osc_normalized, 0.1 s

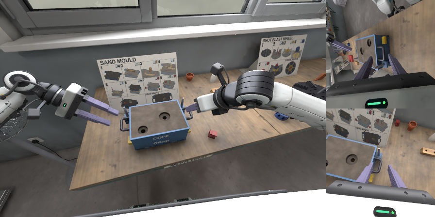R 456 -182 153, 55 15 -82, 23 -97 -2, 56. L 443 180 145, -4 -72 -69, -15 69 -71, 60. Base. Head -6 48. Camera 148 -8 513, 66 -7 -75, -10 -99 0

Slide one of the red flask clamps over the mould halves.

[-0.002, -0.020, 0.035, 0.012, 0.005, 0.116, 0.13, 0.026, 0.015, 0.013, -0.039, 0.054, 0.099, 0.07, 0.000, 0.000, 0.000, 0.000, 0.000]
